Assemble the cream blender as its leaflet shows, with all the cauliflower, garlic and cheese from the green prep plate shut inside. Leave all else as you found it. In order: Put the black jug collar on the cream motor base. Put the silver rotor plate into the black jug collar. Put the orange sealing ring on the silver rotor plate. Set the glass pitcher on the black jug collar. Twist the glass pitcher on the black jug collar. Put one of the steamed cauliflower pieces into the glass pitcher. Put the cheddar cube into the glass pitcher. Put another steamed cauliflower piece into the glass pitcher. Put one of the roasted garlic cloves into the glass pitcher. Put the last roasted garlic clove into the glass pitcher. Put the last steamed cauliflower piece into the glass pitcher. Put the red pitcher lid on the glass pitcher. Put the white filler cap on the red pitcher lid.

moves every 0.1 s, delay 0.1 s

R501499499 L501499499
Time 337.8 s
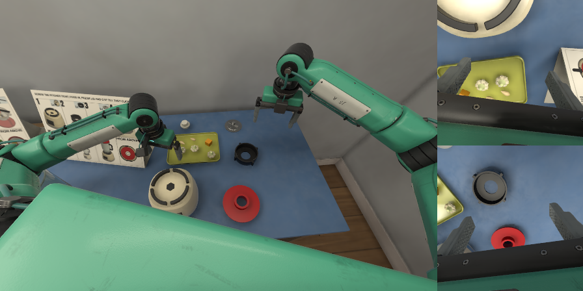C553 R547611357500600500597500477110e619579303 L450633337500600500403500523110e365597304 E513554

E510498
E535495
E569490
E597485
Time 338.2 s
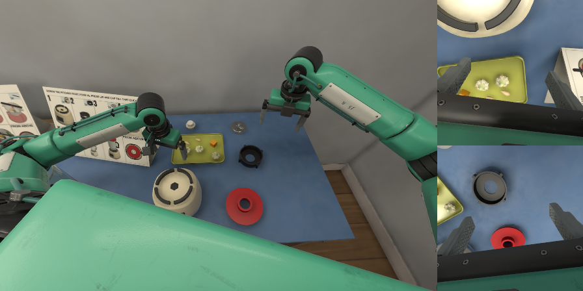C552 R561611350500600500594500466110e626579288 L463633342500600500406500534110e375597319 E520553

E610483
E602484
E576488
hold
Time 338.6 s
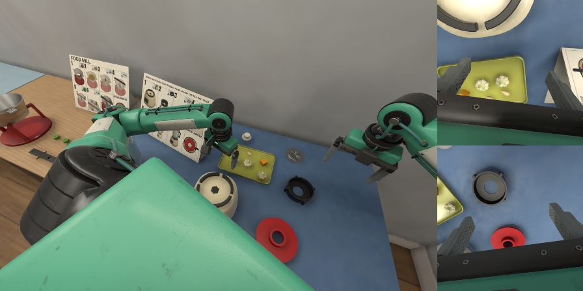C549 R604612313500600500571500430110e637580230 L511634347500600500429500570110e422599363 E545549

hold
hold
hold
hold
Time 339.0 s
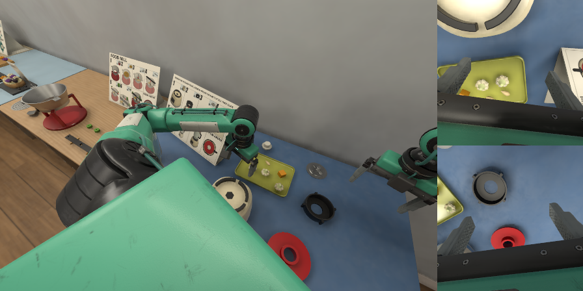C548 R609612306500600500566500425110e637580220 L519635346500600500434500575110e430599368 E549549

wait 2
R499497498 L499497499
R499492498e500493501 L499491499e501493500
R500484499e500485501 L500484499e501485500
R500477499e500479501 L500477499e502480500
R500472498e500476502 L500472498e503478501
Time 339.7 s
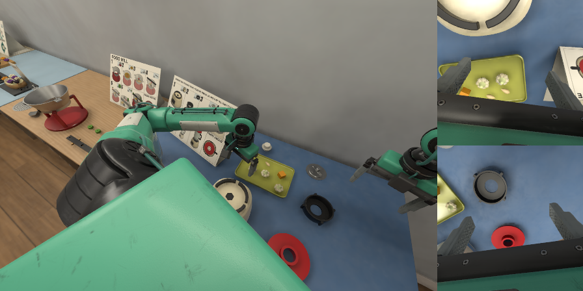C548 R609612306500600500566500425110e637579220 L519634346500600500434500575110e430597368 E549549

R500472498e500476501 L500472498e503478501
R500476499e500478501 L500476499e502479500
R500478499e500478501 L500478499e501479500
R500479498e500479500 L500479499e501479500
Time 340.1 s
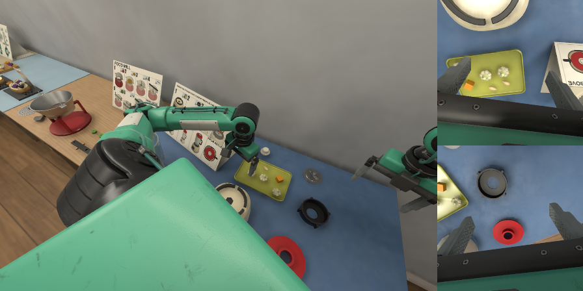C548 R609610306500600500566500425110e637578221 L519633346500600500434500575110e431597368 E549549

R500478498e500479500 L499478499e501479500
R499480498e500480501 L499479498e501480500
R499485499e499483500 L500484498e501483499
R500492499 Le501490499
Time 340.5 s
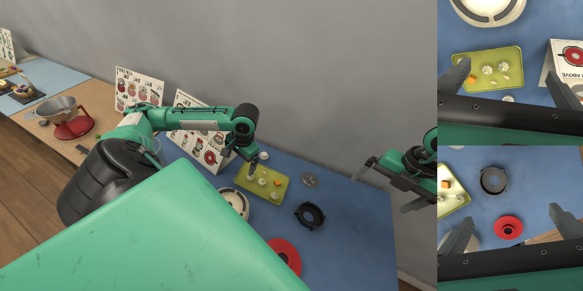C548 R609611306500600500566500425110e637579220 L518633346500600500434500575110e430597368 E549549

L500498499
hold
hold
hold
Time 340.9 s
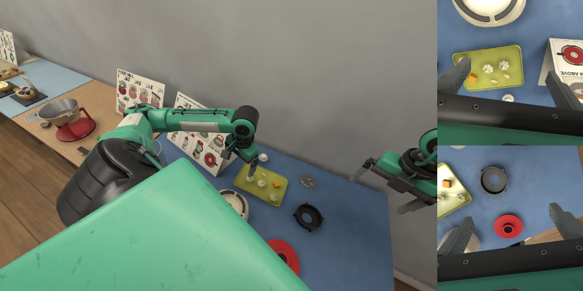C548 R609612306500600500566500425110e637580220 L519635346500600500434500575110e430599368 E549549

hold
B498507507
B495520520
B492534534
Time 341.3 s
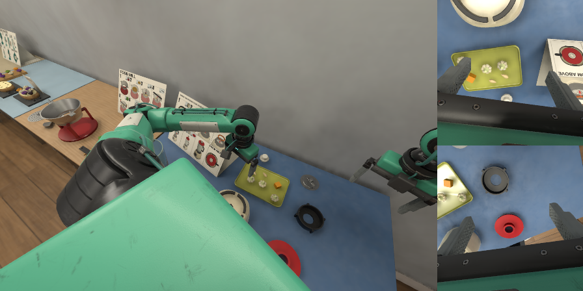C548 R608613307499600500566501425110e634580222 L518634347499600500434499575110e428599370 E549549

B488545545
B485554554
B484557557
B485556557
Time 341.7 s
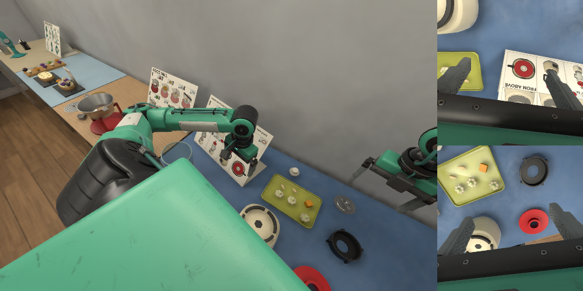C548 R609612306500600500566500425110e640580215 L519635346500600500434500575110e436598366 E549549

B487549550
B489540541
B493527528
B497513514
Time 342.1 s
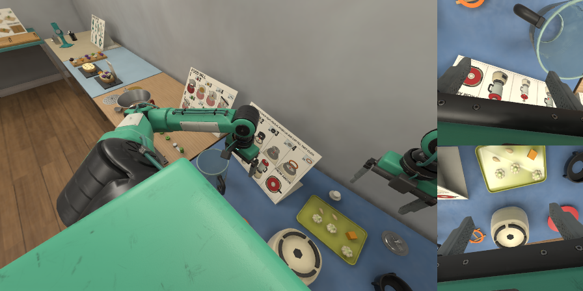C548 R610612305500600499566499425110e639580218 L520635345500600500434501575110e433599367 E549549

hold
hold
hold
hold
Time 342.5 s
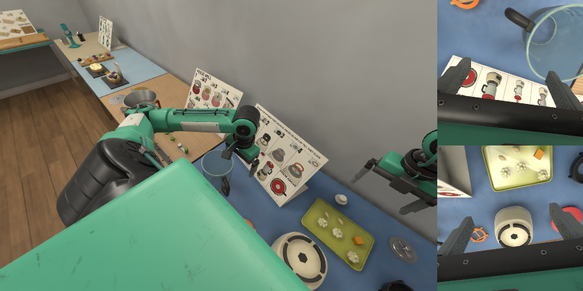C548 R609613306500600500566500425110e636580221 L518634346500600500434500575110e430599369 E549549

hold
hold
hold
hold
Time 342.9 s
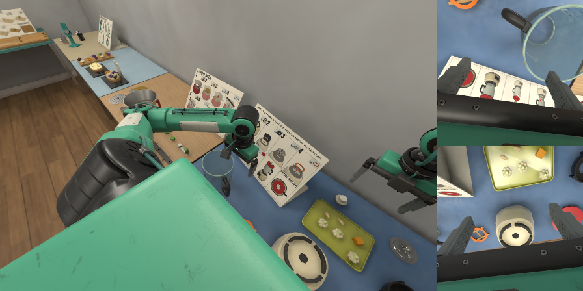C548 R609612306500600500566500425110e637580220 L519635346500600500434500575110e431599368 E549549

hold
hold
E493501
E470505
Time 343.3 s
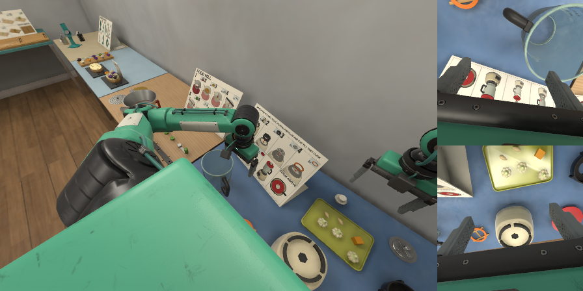C548 R608612308500600500567500426110e637580222 L517635346500600500433500574110e428599367 E548549

E438510
E406515
E388517
E388517
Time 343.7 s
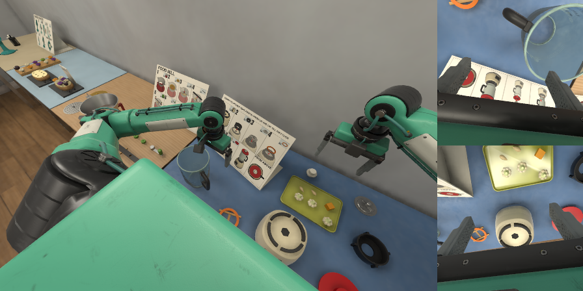C551 R579611338500600500587500451110e634579266 L481634347500600500413500549110e390598339 E530552

E410514
E444509
hold
hold
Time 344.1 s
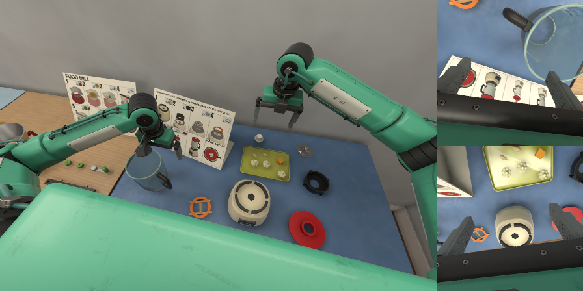C554 R544611358500600500598500479110e618578306 L448633336500600500402500520110e364597301 E512554

hold
hold
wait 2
R506502497e505495498
R512505495500501500500e513488494
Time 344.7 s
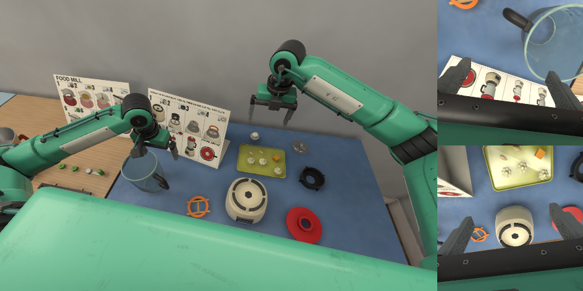C554 R543611358500600500598500480110e618578307 L447633336500600500402500519110e363597300 E512554

R519509494e520482490
R525514492500501500500e523488485
R532518490500502500500e524499480
R536521488500503500500
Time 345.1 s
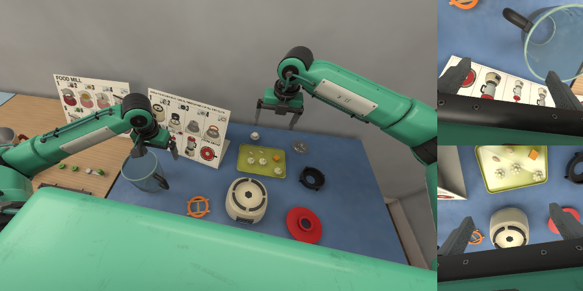C554 R553617356500600500598500479110e627573300 L447633336500600500402500519110e363597300 E512554

R540524487500503500500
R542524487500502500500
R544526486500503500500
R543526487500503500500
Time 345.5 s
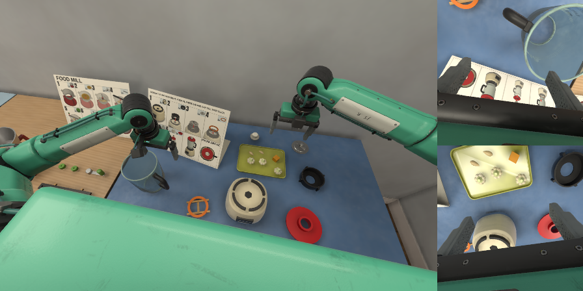C554 R568626351500600500597500475110e639577287 L447633336500600500402500519110e363597300 E512554

R543526487500503500500
R543526486500503500500e519509467
R542528486501503500500e517511466
R540531486501503500500
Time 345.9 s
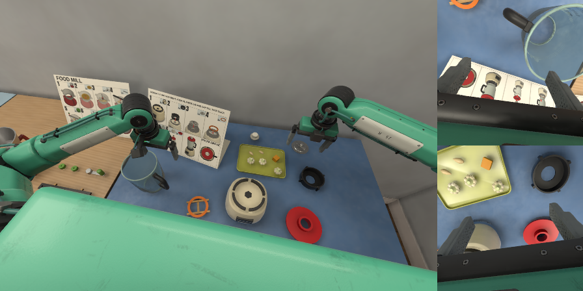C554 R587638346500600500596500471110e647580273 L447633336500600500402500519110e363597300 E512554

R538534487500503500500
R534537489500503500500
R529542491500503500500
R524545492
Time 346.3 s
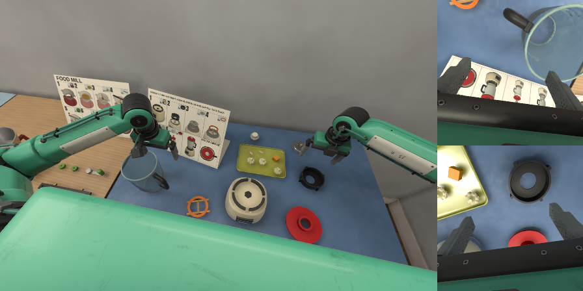C554 R604656341499600500594500466110e651584263 L447633336500600500402500519110e363597300 E512554

R517542494500501500500
R513538496
R508531497
R505526497
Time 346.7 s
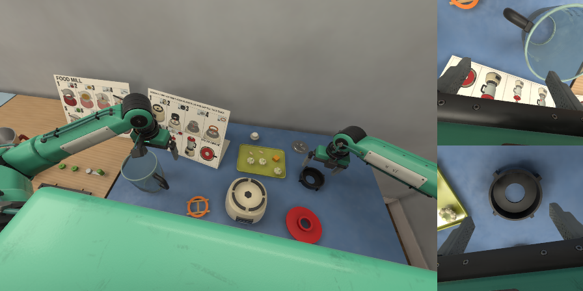C554 R610673339499600500594501465110e650589261 L447633336500600500402500519110e363597300 E512554

R503519498
R503513499
R502506498
R500502498
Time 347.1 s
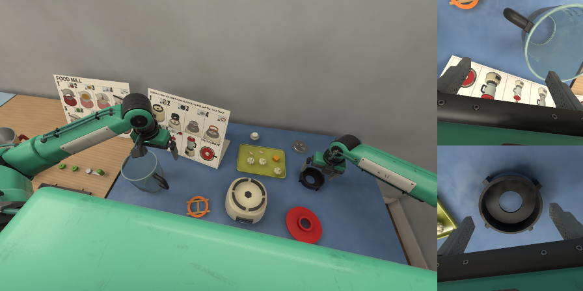C554 R611679339499600500594500465110e649591261 L447633336500600500402500519110e363597300 E512554

R500499499
hold
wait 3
R499498499
hold
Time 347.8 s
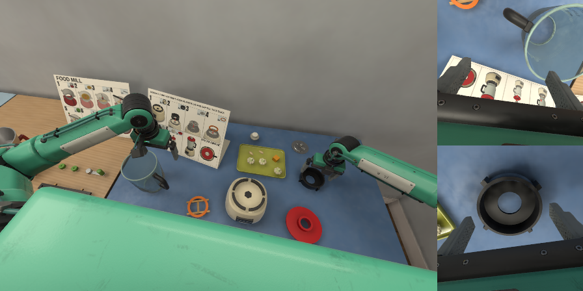C554 R611679339499600500594500465110e649591261 L447633336500600500402500519110e363597300 E512554

hold
hold
R500500499
R500502499
R499503499501501499500
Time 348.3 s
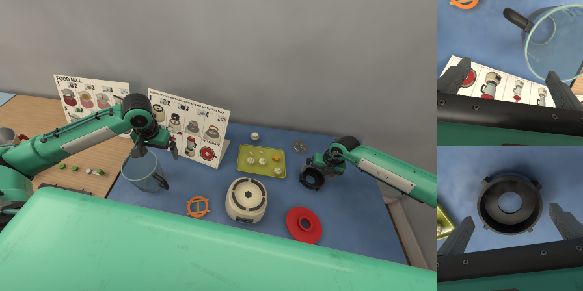C554 R611680339500600500594500465110e649591261 L447633336500600500402500519110e363597300 E512554

R499504499
R499504499500500500500
R499505499
R499505499
